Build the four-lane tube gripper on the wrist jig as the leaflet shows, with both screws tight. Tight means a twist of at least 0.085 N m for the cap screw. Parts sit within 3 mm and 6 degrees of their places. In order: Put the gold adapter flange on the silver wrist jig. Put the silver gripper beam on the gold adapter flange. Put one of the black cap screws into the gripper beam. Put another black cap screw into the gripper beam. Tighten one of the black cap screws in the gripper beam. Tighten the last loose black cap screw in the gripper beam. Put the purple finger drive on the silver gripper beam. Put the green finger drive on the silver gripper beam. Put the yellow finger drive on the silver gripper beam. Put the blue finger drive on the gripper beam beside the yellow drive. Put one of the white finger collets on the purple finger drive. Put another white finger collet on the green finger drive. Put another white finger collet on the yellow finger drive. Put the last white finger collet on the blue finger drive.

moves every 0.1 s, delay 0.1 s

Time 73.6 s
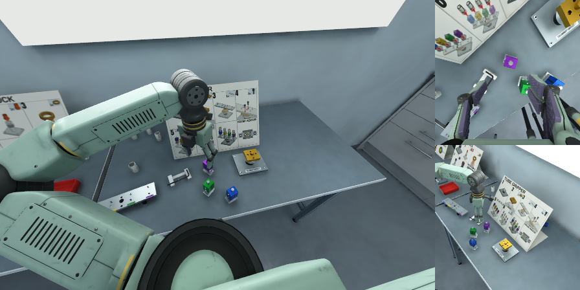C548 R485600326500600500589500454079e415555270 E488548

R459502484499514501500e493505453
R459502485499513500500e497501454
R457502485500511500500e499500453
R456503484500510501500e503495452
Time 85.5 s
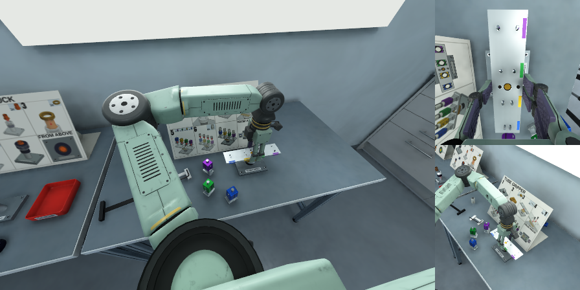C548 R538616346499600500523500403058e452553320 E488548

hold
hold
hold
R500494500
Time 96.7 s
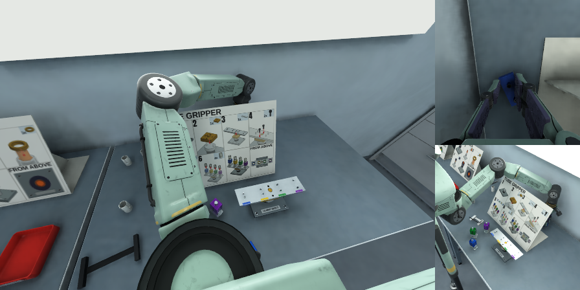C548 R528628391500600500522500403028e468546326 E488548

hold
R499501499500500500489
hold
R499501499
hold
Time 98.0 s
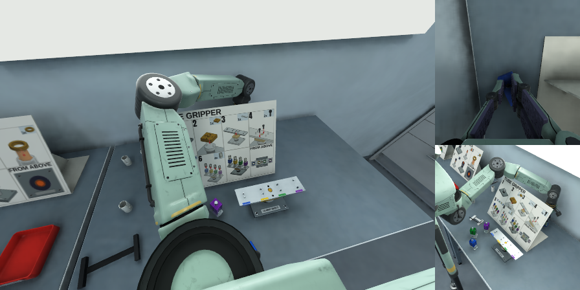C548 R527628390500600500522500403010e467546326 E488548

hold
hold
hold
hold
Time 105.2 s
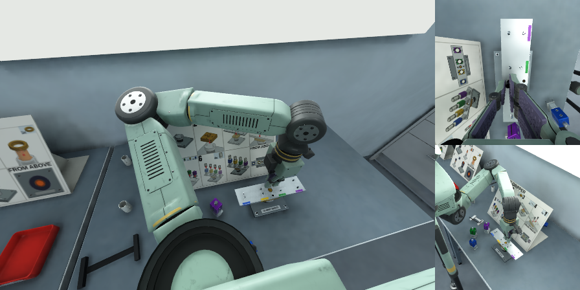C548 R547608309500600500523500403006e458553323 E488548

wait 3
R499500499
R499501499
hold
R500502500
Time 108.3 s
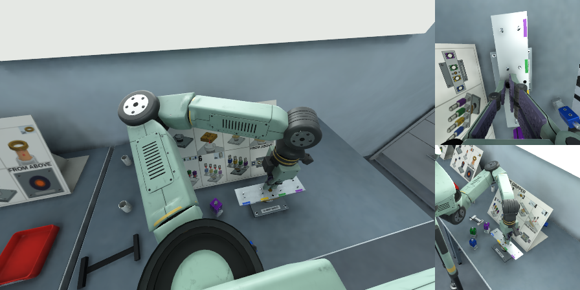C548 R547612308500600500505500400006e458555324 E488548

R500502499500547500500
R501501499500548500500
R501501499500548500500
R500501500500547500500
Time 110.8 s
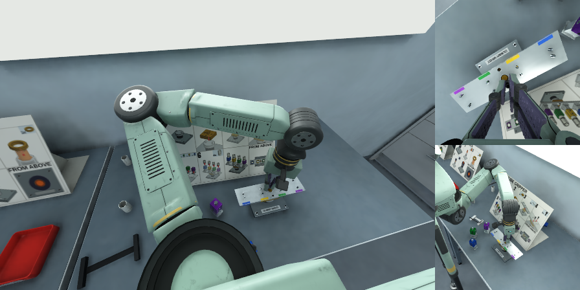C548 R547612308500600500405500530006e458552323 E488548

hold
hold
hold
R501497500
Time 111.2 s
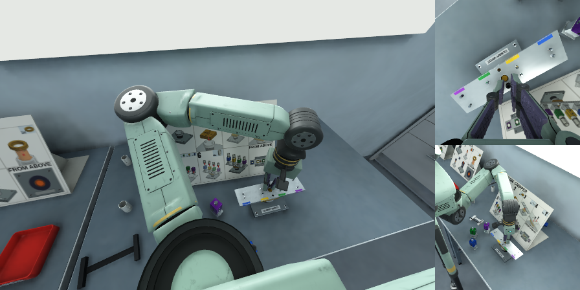C548 R547612308500600499405500530012e458552323 E488548

R501494500
R500491500
R499488500
R500485500
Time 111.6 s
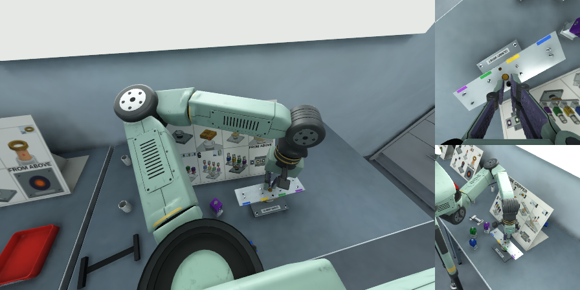C548 R547610308500600500405500530012e458551323 E488548

R500487500
R500493500
hold
hold
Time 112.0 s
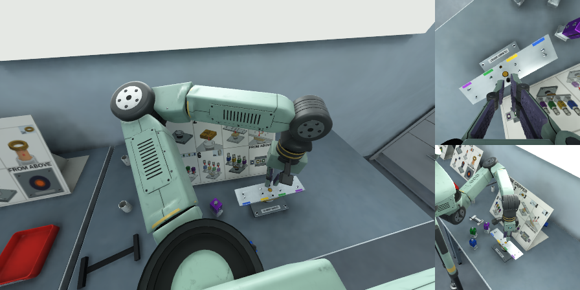C548 R547605308500600500405500530012e458549322 E488548

R503499500500496500516
R506496501500492500500
R510493502500488500500
R512492503500485500500
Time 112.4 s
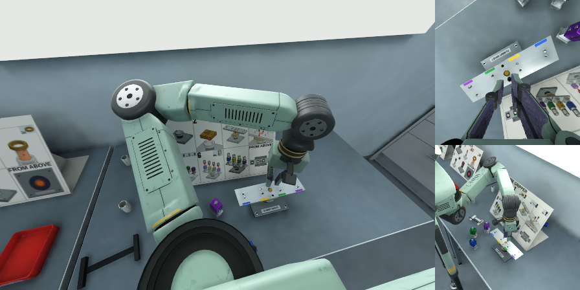C548 R548604308500600500403500524019e459548322 E488548

R514492503500483500500e513493504
R514492504501483500500e514501507
R515494506501484499500
R515496507500483499500
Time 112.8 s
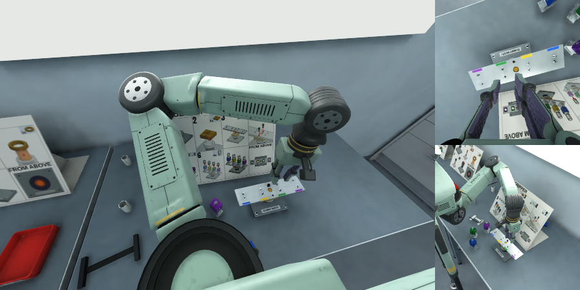C548 R554601309500600500400500501028e465545324 E488548

R516498508500483500500e516500507
R517500509500483500500e518509511
R519501511500484500500
R520501512500483500500
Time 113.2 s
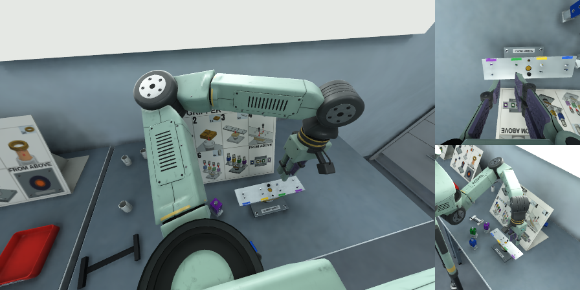C548 R560600313500600500403500476028e471545327 E488548

R521499513501483500500
R521499515501483500500
R521499515500484499500e519505506
R522499515500483499500e520514509
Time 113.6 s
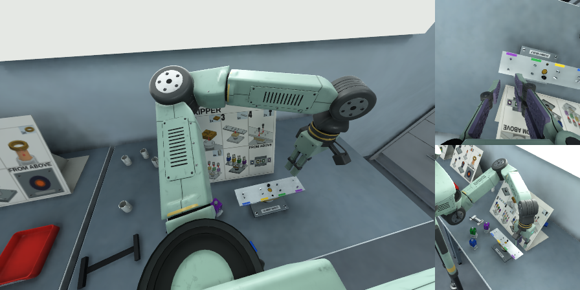C548 R570600320500600500413500450028e482544329 E488548

R521500516500483500500
R520500516501484500500
R520500516501483500500
R518500515500483499500
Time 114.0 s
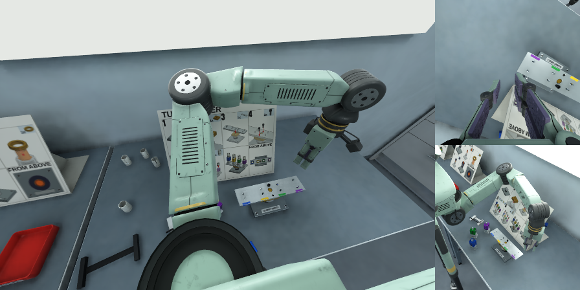C548 R578599326500600500426500432028e488545331 E488548

R516500515500484499500
R515500515501484500500
R513500516501483500500
R511501517501483499500
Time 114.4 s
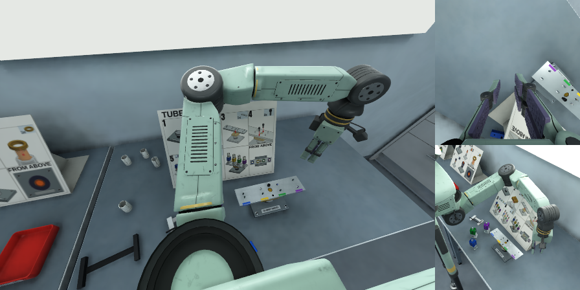C548 R585599332500600500445500417028e495544331 E488548

R507502520500483499500
R505503522500483500500
R503504525500483500500
R501505526501484500500
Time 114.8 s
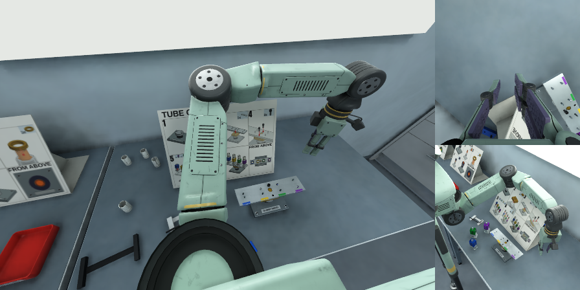C548 R589600341500600500468500405028e499544331 E488548

R499506529501484500500
R498506531500483500500
R497506533500483499500
R495506533501483499500
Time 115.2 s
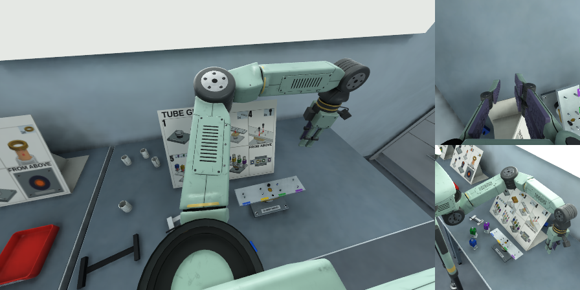C548 R588602353500600500492500400028e501545332 E488548

R494506529501485500500
R495506524500488500500
R497505518500491500500
R498503512501494500500
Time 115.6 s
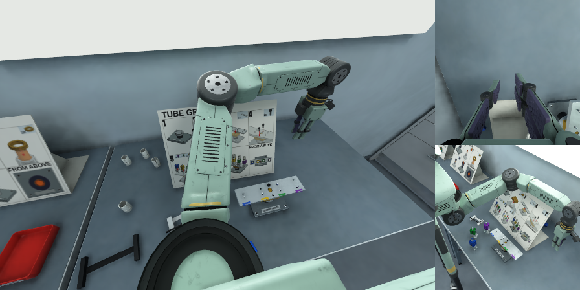C548 R586605365500600500514500401028e502547333 E488548

R499501506
hold
hold
hold
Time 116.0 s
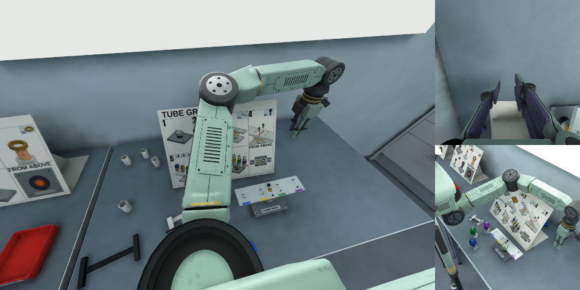C548 R585606369500600500519500402028e502548333 E488548

R496500507
R492502515500499500500
R487504524
R484504528500499500500
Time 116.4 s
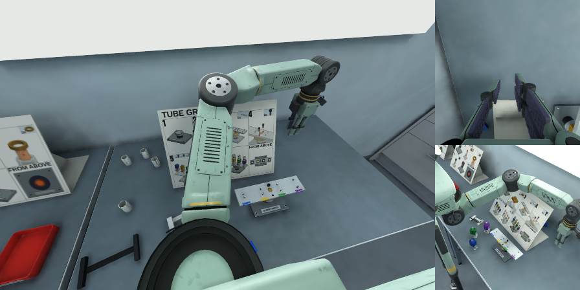C548 R583606373500600500520500402028e502548333 E488548

R483504529500499500500
R484505528500499500500
R486505526500499500500
R487504523
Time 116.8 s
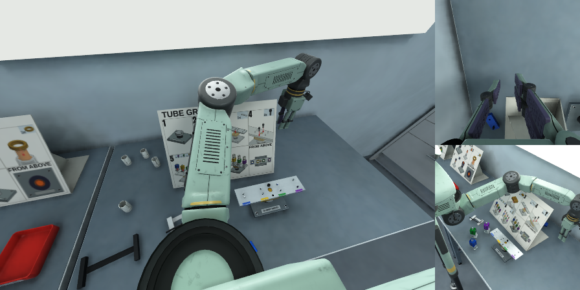C548 R576608385500600500521500402028e501551334 E488548

R486504519501499500500
R483504515
R477503510
R472503505
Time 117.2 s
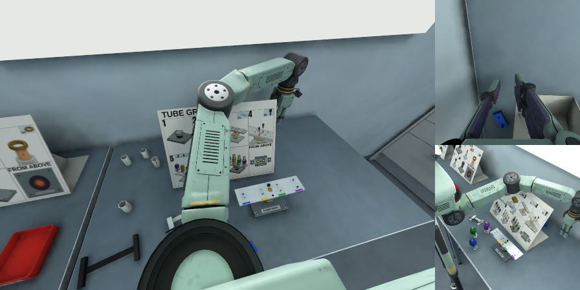C548 R568610393500600500522500403028e498554334 E488548

R467503501
R464503498
R464503496
R464503496
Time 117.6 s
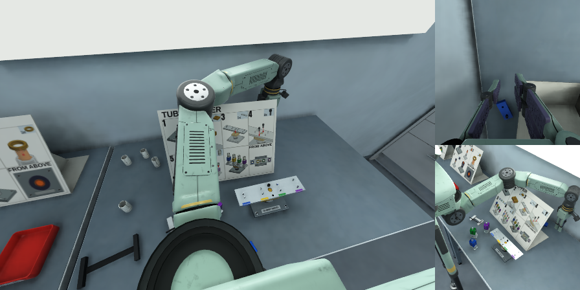C548 R555611392500600501522501403028e488553333 E488548

R467503496
R469503496
R469504495
R469504494
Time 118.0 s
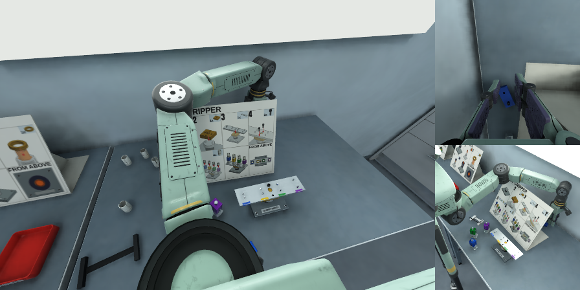C548 R541612390500600501522501403028e475552330 E488548

R469504494
R469503493
R473503493
R477502494
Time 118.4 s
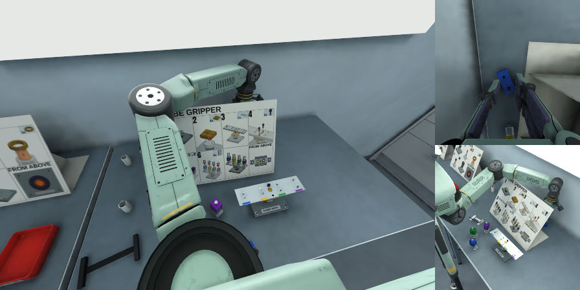C548 R528614387500600501522501403028e463552326 E488548

R485501496
R490501497
R495501498
hold
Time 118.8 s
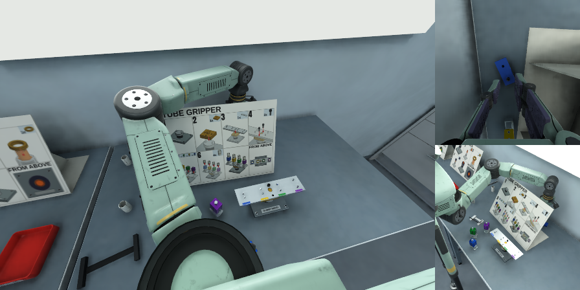C548 R522615385500600501522501403028e457552322 E488548

R500500500
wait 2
Re505486498
Re509473495
Re511469494
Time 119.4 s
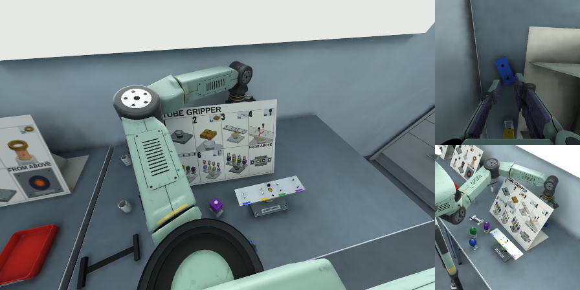C548 R522615385500600500522500403028e457550322 E488548

Re513471494
Re514472493
Re518469492
hold
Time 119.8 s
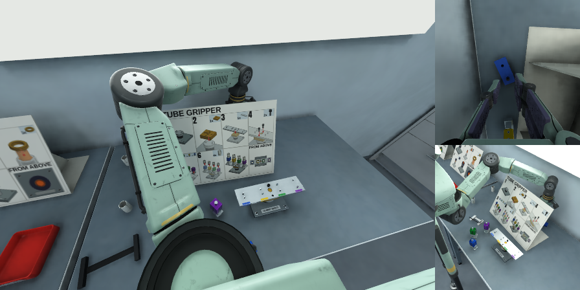C548 R522615385500600500522500402028e462538319 E488548

hold
hold
R499503500
R499505499e497506503
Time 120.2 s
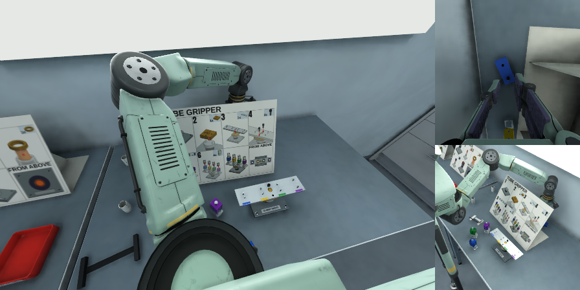C548 R522615385500600500522500403028e464534318 E488548

R498509499
R498511500499500500500e494512504
R498511500e494514505
R498512500e494514504
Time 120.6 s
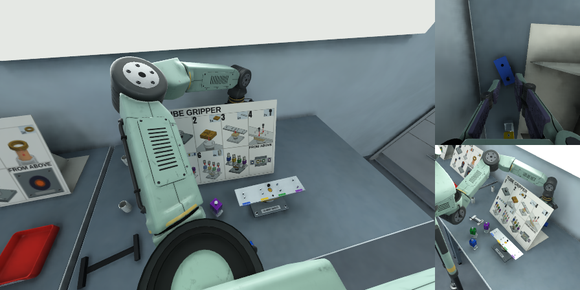C548 R521618385500600500522500403028e462537319 E488548

R499512499e494513503
R499511499
R499510500e495512503
R499508500e495513503
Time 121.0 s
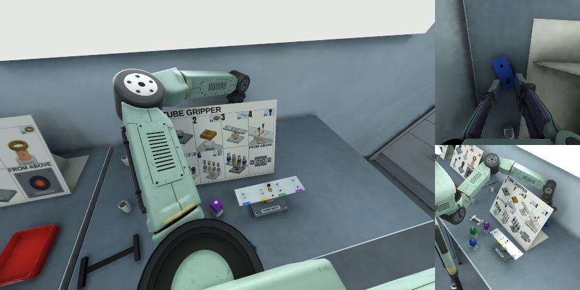C548 R521623385500600500522500402028e460542321 E488548

R499506500e495512502
R500504500
Re498506501
hold
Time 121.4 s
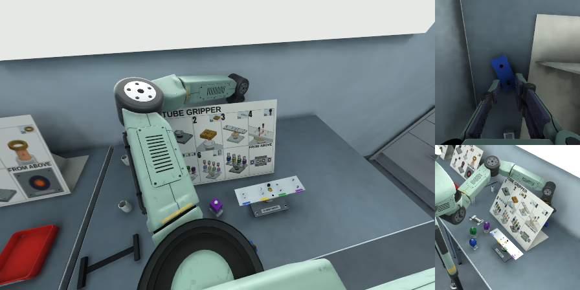C548 R520626385500600500522500403028e458547322 E488548

hold
hold
hold
hold
Re505489499
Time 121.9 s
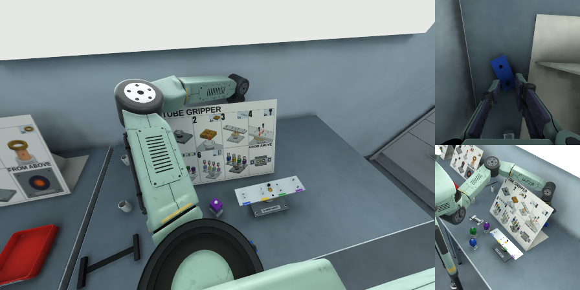C548 R520626385500600500522500403028e458547322 E488548

Re510478497
Re514474496
Re515475495
hold
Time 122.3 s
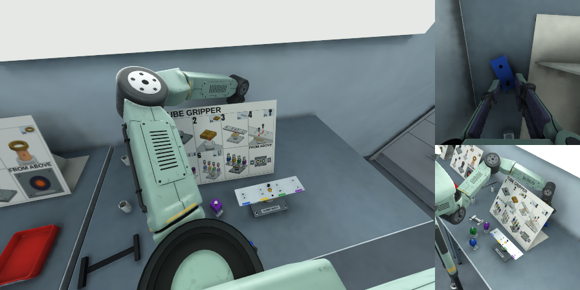C548 R520626385500600500522500403028e462541321 E488548

hold
hold
R499502500500500500489
R500503500
R500504500e497507502
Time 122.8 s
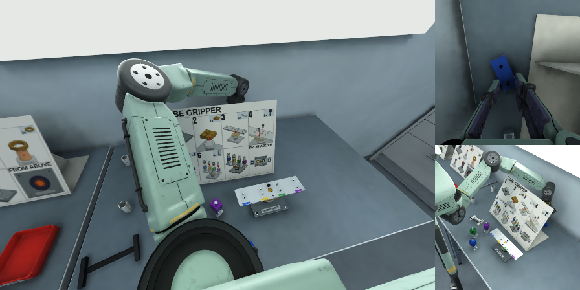C548 R520626385500600500522500403027e464537320 E488548

R500504500
Re496507501
hold
hold
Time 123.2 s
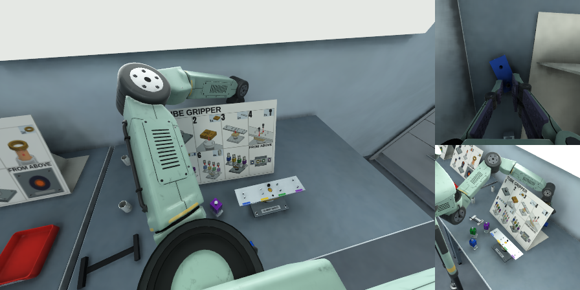C548 R520627385500600500522500403017e463540321 E488548

hold
R500500500500500500489
hold
hold
hold
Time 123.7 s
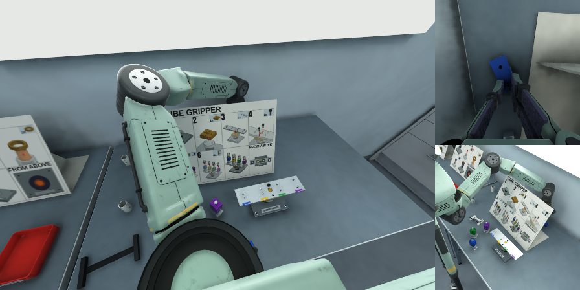C548 R520627385500600500522500403010e462540321 E488548

hold
hold
hold
hold
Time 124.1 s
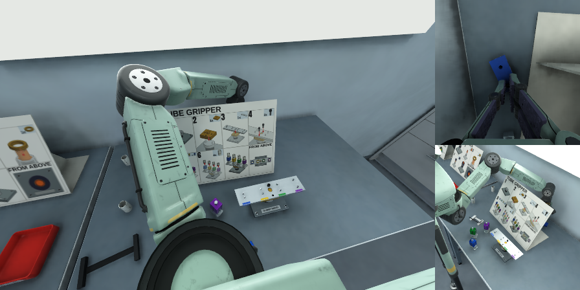C548 R520627385500600500522500403007e462540321 E488548

R500499500
R500497500e496504501
R500495500e495506501
R500494500e495506500
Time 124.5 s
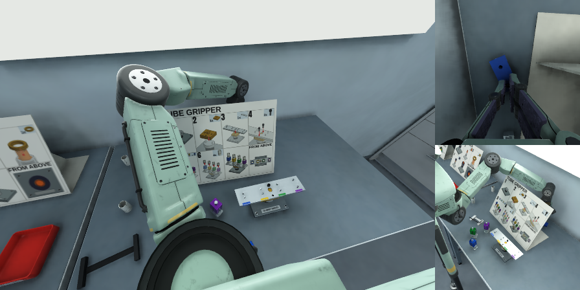C548 R520627385500600500522500403006e461541321 E488548

R500493500e496505500
R500491500e496504500
R500488500e495506500
R500486500e494508501
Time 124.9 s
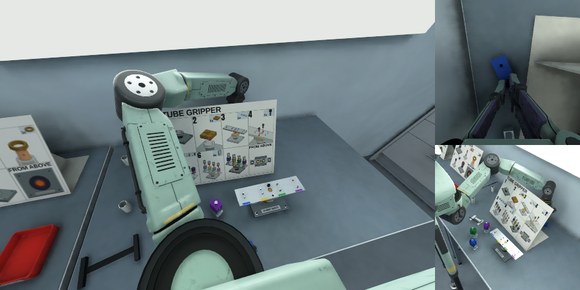C548 R520624385500600500522500403006e460543321 E488548

R500484500e494509501
R500484500e495509501
R500485500e497507501
R500487500e498504500
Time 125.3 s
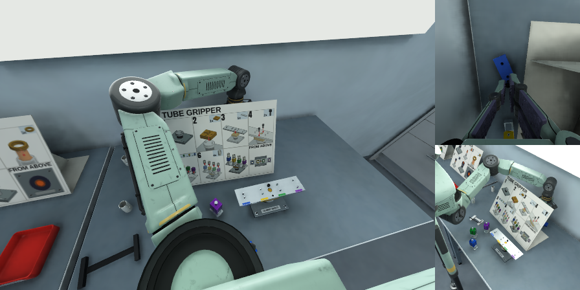C548 R520616385500600500522500403006e457547321 E488548

R500493500
R500498500
R500500500
hold
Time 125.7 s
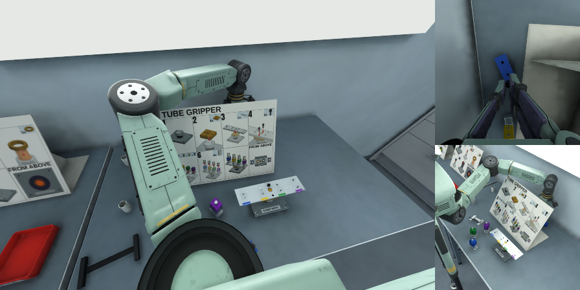C548 R520613385500600500522500403006e457547321 E488548

R502500500
R508500502
R517500505
R528499507
R536498508
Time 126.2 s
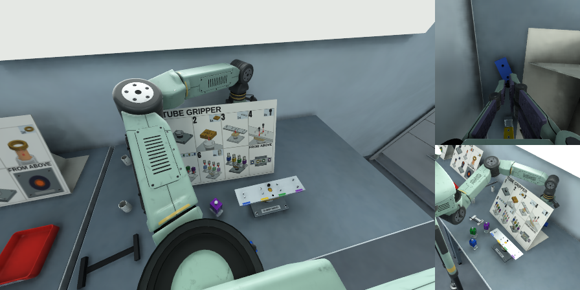C548 R523613386500600500522500403006e460547322 E488548

R538497507501500501500
R540496507
R539497506
R540498505
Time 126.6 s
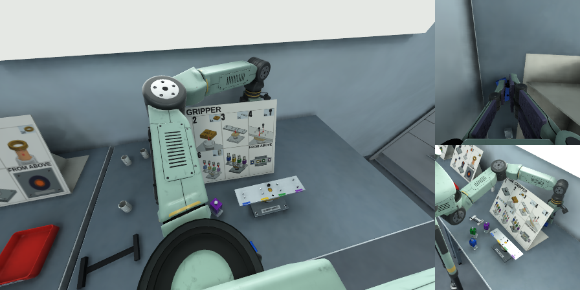C548 R539612389499600500522500403006e473548328 E488548

R541497504
R543496504
R544496503
R542497502
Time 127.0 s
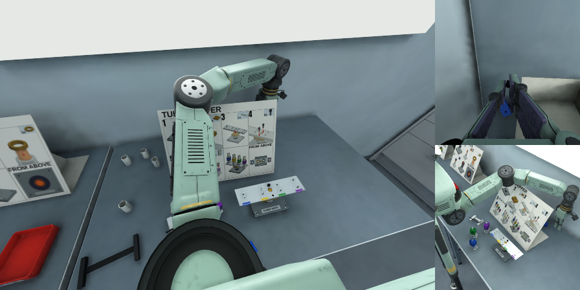C548 R557611391499600500522500403006e489550333 E488548

R538496496
R531495489
R523494482
R519493475
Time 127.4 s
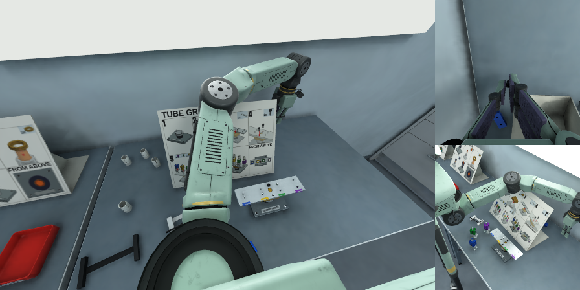C548 R574609389499600500522500403006e504550333 E488548

R519492468
R520492465
R521492463
R519493464
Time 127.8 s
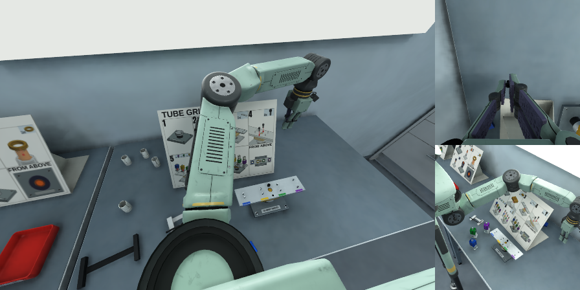C548 R582606378499600501522501403006e504547332 E488548

R518493464e502498500
R516494464
R514495464
R512495463e502498498
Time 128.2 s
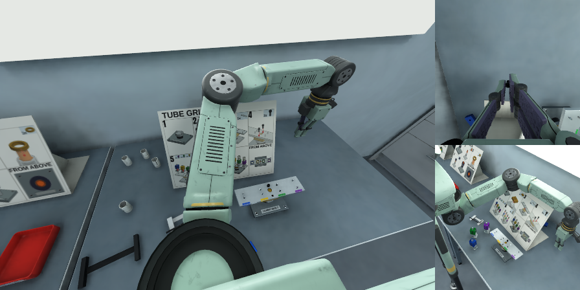C548 R590604360499600501522501403006e505545332 E488548

R511494462e502506501
R509495462e502507502
R508495462
R506496461500500500500
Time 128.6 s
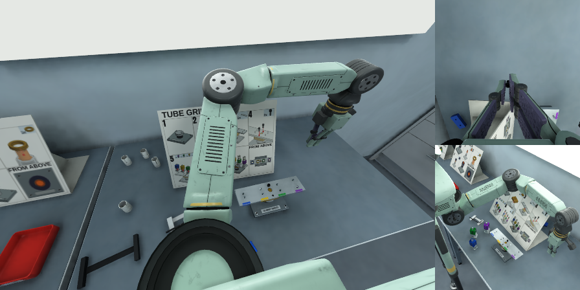C548 R594601346499600501522501403006e506546332 E488548

R505497465
R503498470
R502499479e502502501
R501499486
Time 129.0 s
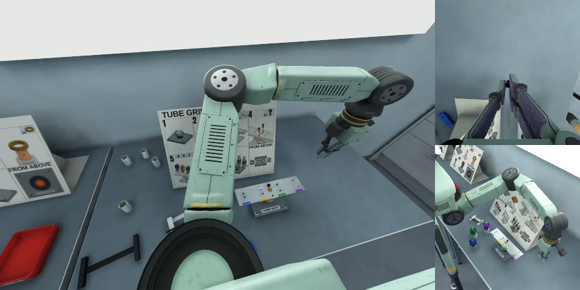C548 R597600332499600501522501403006e507543331 E488548

R501499493e502506502
hold
hold
hold
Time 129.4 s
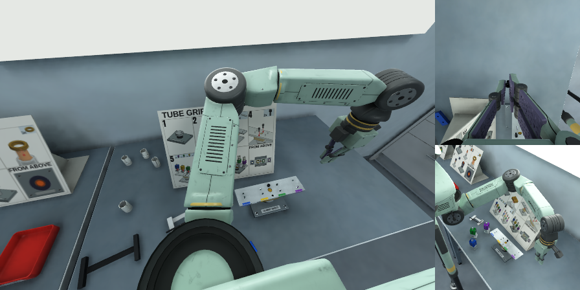C548 R597600328499600501522501403006e507545331 E488548

hold
B499503500
B497509500
B495516500
B494522500
